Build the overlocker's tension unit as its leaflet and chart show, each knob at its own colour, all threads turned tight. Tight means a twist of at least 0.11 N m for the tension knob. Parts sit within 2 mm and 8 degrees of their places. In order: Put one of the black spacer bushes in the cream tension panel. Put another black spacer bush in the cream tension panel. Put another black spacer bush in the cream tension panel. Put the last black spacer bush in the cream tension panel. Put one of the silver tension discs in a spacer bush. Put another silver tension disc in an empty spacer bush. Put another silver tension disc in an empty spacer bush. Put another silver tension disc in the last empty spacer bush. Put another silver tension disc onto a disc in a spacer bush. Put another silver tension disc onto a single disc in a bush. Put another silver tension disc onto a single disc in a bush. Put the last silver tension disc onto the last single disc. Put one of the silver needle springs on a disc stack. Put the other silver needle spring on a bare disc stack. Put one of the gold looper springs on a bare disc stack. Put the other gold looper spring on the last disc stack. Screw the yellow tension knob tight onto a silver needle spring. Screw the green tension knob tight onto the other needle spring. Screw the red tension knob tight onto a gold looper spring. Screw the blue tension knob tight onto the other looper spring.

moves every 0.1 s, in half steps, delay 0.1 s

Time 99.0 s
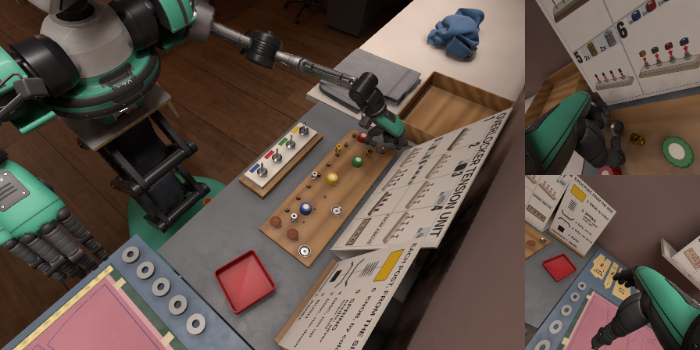C555 R428602296499600501577501436096t515488623i521606624m504606625r487607622l472604602e335595303 L587679399500600500404500526023t516480606i517427608m507456574r490460566l478461559e497631459

L498508501
L498502501
hold
Lt500497500i500503500
Lt501495500i501505500
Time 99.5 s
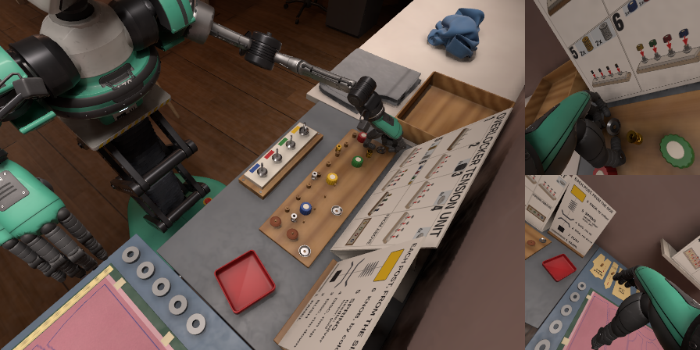C555 R428602296499600500577501436096t515488623i521606624m504606625r487607622l472604602e335595303 L587680399500600500404500526021t516478606i517429608m507456574r490460566l478461559e497631459

hold
Lt501497500i501505500
Lt500498500i500505500
Lt500498500i500505500
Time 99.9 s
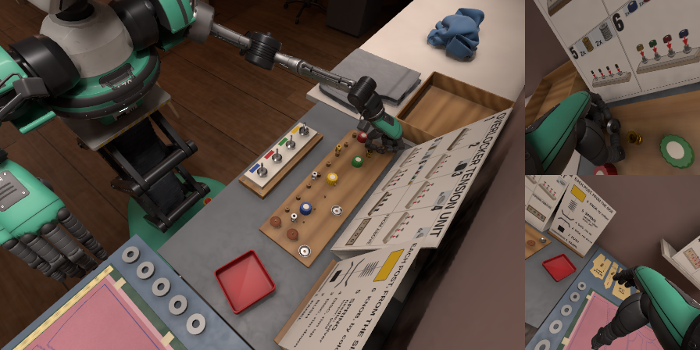C555 R428602296499600500577501436096t515488623i521606624m504606625r487607622l472604602e335595303 L587680399500600500404500526014t517474606i518434608m507456574r490460566l478461559e497631459

Lt500499500i500502500
Li500502499
Lt500497498i501503498m500500497r500500497l501500498
hold
Lt500496498i501506498m500500497r500500497l501500497
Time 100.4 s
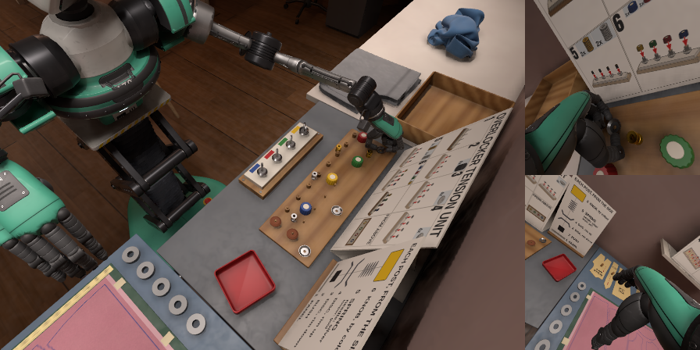C555 R428602296499600500577501436096t515488623i521606624m504606625r487607622l472604602e335595303 L587680399500600500404500526013t517474606i518434608m507456572r490460564l479461558e497631459

Lt500497499m500500497r500500497
Lm500500497l501500498
L500498500m500500497r500500497l500500498
L500488500
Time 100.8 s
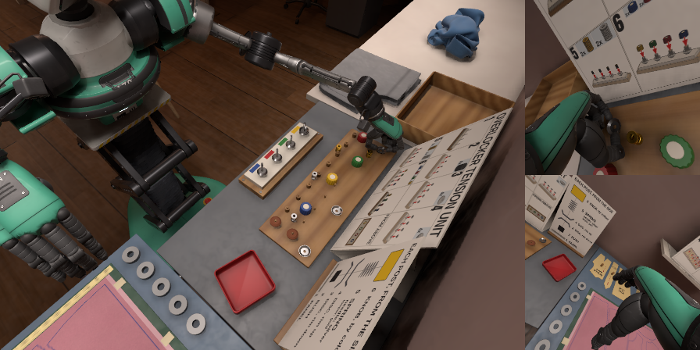C555 R428602296499600500577501436096t515488623i521606624m504606625r487607622l472604602e335595303 L587680399500600500404500526013t518474607i517434608m507456568r490460561l479461555e497631459

L497472499m500500497r500499498l500499498
L481454501498502501500
L460444501e498492544
L434446503498502501500m500499499r500499499l500499499e492494561
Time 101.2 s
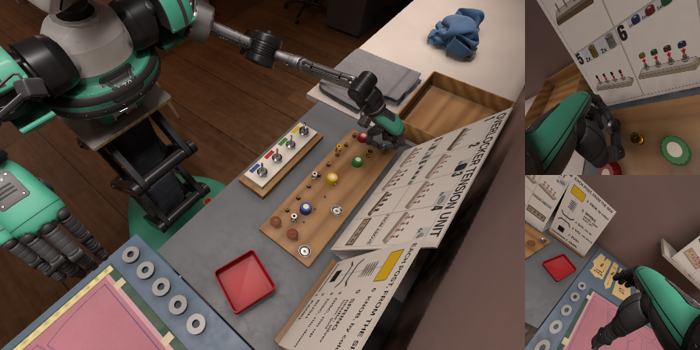C555 R428602296499600501577501436096t515488623i521606624m504606625r487607622l472604602e335595303 L583671399501600499404501527013t518474607i517435608m507456565r490459559l479460553e497630464

L412454501499504503500
L398464503497504503500
L393472502497504503500r499499499
L392480500497504503500
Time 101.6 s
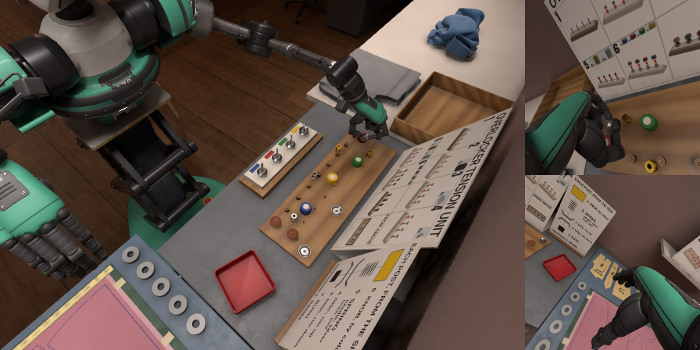C555 R428602296499600501577501436096t515488623i521606624m504606625r487607622l472604602e335595303 L565664399500600497404501529014t518474607i517435608m507455565r490459558l478459553e493630479

L392484500497504503500
L390488501499504503500
L390490501499504503500
L390494501498506505500
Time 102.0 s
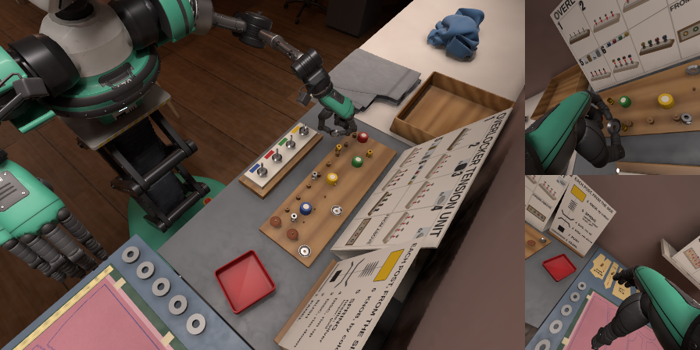C555 R428602296499600501577501436096t515488623i521606624m504606625r487607622l472604602e335595303 L542660399500600496405502532014t518474607i517435608m507455565r489458557l478459552e489628489

L392498500e488484535
L409500500499504503500e491488525
L431500500499502503500e493494516
L457502500499502503500e495498509
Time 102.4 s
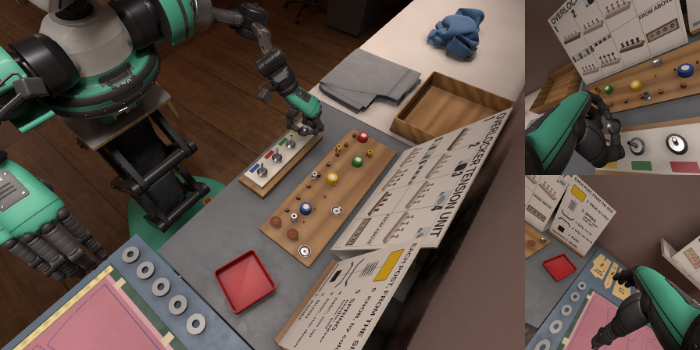C555 R428602296499600501577501436096t515488623i521606624m504606625r487607622l472604602e335595303 L522660399499600494406501534014t518474607i517435608m507455565r489458557l478459552e487626495

L477502501
hold
hold
hold
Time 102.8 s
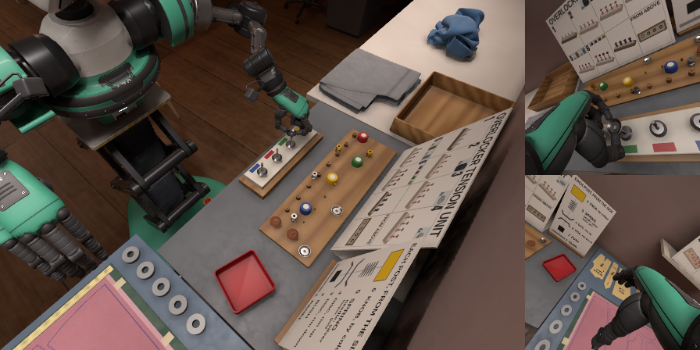C555 R428602296499600500577501436096t515488623i521606624m504606625r487607622l472604602e335595303 L517660399498600494406500535014t518474607i517435608m507455565r489458557l478459552e486626496

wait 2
L498500501
L500502500
L500506500t498497498
L500508500
L500508500
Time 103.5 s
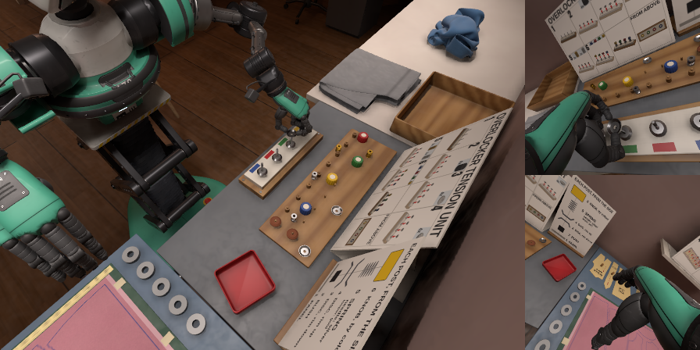C555 R428602296499600500577501436096t515488623i521606624m504606625r487607622l472604602e335595303 L517661399498600494406500535014t517474607i517435608m507455565r489458557l478459552e486626496

L500506500
L498508501
L500510500
L500510500
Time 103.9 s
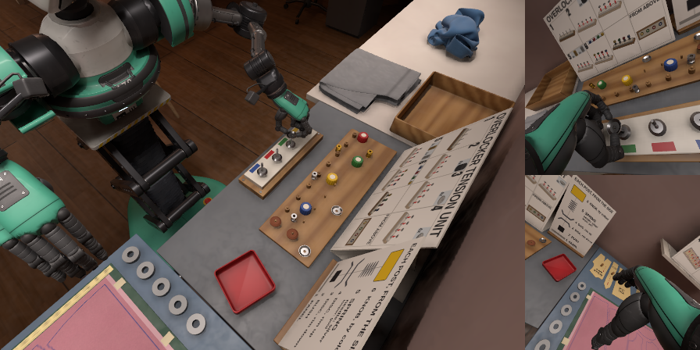C555 R428602296499600500577501436096t515488623i521606624m504606625r487607622l472604602e335595303 L517663399498600494406500535014t517474607i517434608m507455565r489458557l478459552e486627496

L500510500
L500510500
L500512500
L501512502
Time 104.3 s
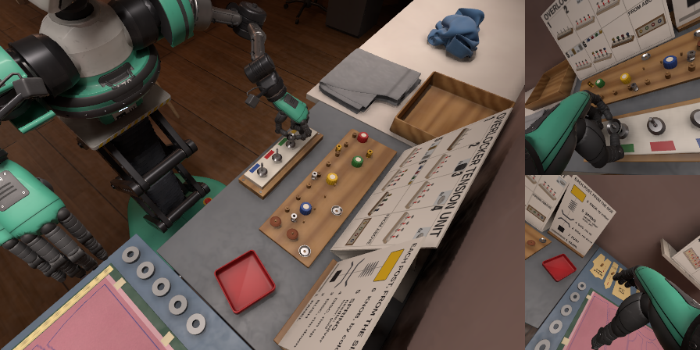C555 R428602296499600500577501436096t515488623i521606624m504606625r487607622l472604602e335595303 L517665399498600494406500535014t517474607i517434608m507455565r489458557l478459552e485627496

L501512502
L500510500
L500510500
L500510500
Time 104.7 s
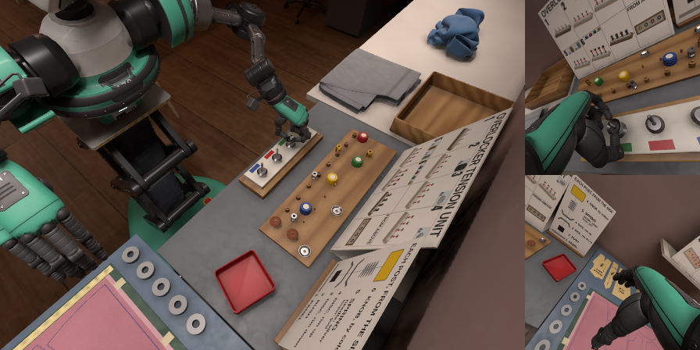C555 R428602296499600500577501436096t515488623i521606624m504606625r487607622l472604602e335595303 L517668399498600494406500535014t517474607i517434608m507455565r489458557l478459552e485628496

L500512500
L500508500
L500506500
hold
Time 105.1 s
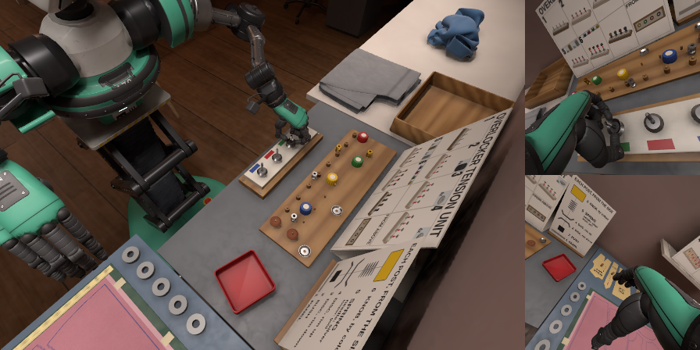C555 R428602296499600500577501436096t515488623i521606624m504606625r487607622l472604602e335595303 L517670399498600494406500535014t517474607i517434608m507455565r489458557l478459552e484628496

hold
Lt500497498i501505498
L500502500t500499499i500502499
Lt500501500i500499500
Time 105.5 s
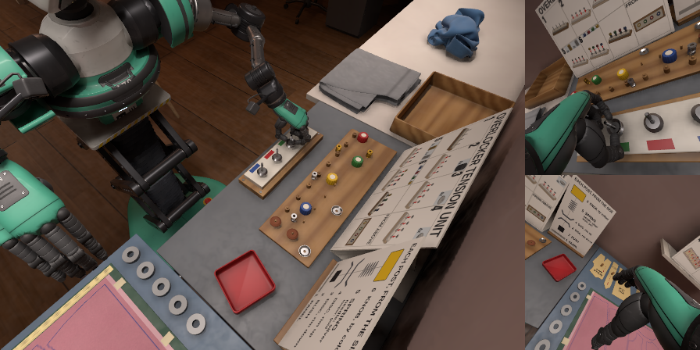C555 R428602296499600500577501436096t515488623i521606624m504606625r487607622l472604602e335595303 L517670399498600494406500535014t517474607i518434608m507455565r489458557l478459552e484628496

L501500502t500502500
L501496502t500503500i500498500
L500490500t499504500i499495500m500500502r500500501l500500501
L499474498t499505500i499493500m500501505r500500503l500500503
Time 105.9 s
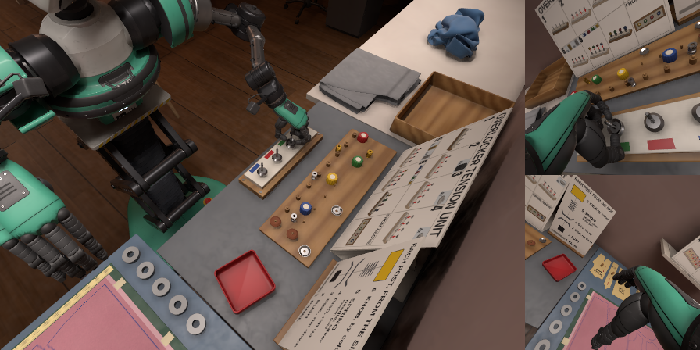C555 R428602296499600500577501436096t515488623i521606624m504606625r487607622l472604602e335595303 L517669399498600494406500535018t517477607i517432608m507455565r490458558l478459553e484628496

L502460495500498500500m500500506r500501504l500501503
L517456472500488500500i500497499m500500506r500500504l500500503
L531462444503480501500t501500499m500500504r500500503l500500502
L540478423503474501500m500501503r500500502
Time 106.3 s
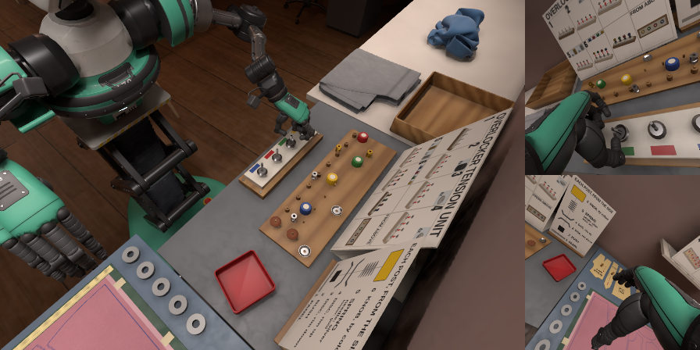C555 R428602296499600500577501436096t515488623i521606624m504606625r487607622l472604602e335595303 L520662395498600493404500529024t516480607i517427608m507456572r490458562l478460556e488633486

L543494414504472500500r500500502l500500502
L542502412504472499500
L543506414504472499500r500500502l501500501
L545508415504472499500r500501501l501501501
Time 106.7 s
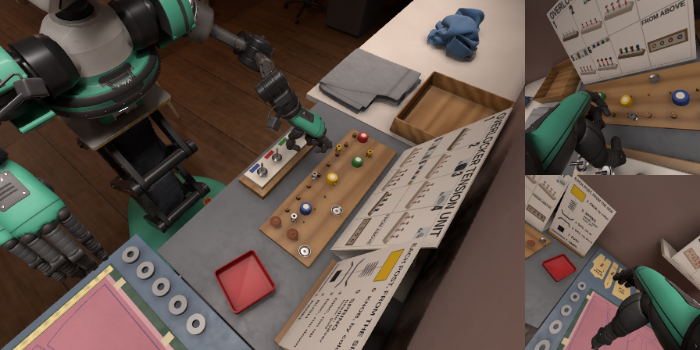C555 R428602296499600500577501436096t515488623i521606624m504606625r487607622l472604602e335595303 L529661377498600496400499510023t517480606i517426607m507457574r490458564l478459558e491639459

L545510415502470499500e504484386
L545514413501470497500r500501501e498474389
L545514415503472497500
L540510428501476497500
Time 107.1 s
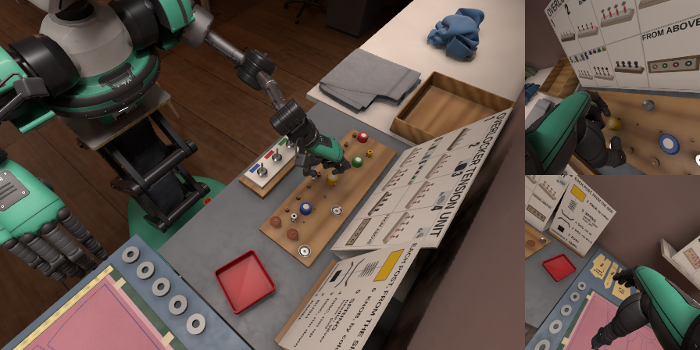C555 R428602296499600500577501436096t515488623i521606624m504606625r487607622l472604602e335595303 L538663359499600499401499488023t517480606i517426607m507457574r490460566l478460559e491633433

L531508442501480497500
L520508464501486497500
L511504480499492498500
L508504493
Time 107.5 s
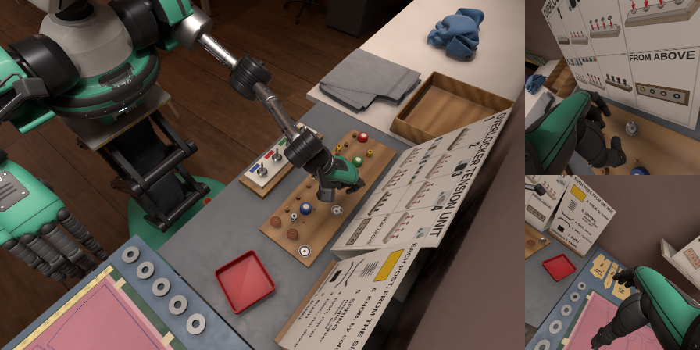C555 R428602296499600500577501436096t515488623i521606624m504606625r487607622l472604602e335595303 L544664347500600501403500475023t517480606i517426607m507457574r490460566l478460559e488627420

hold
hold
hold
L502526499
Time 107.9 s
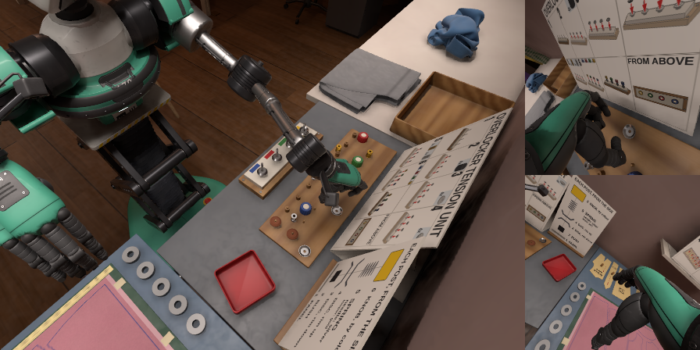C555 R428602296499600500577501436096t515488623i521606624m504606625r487607622l472604602e335595303 L545665347500600500403500475023t517480606i517426607m507457574r490460566l478460559e488627420

L503554497
L503566497
L503560497
L500542500
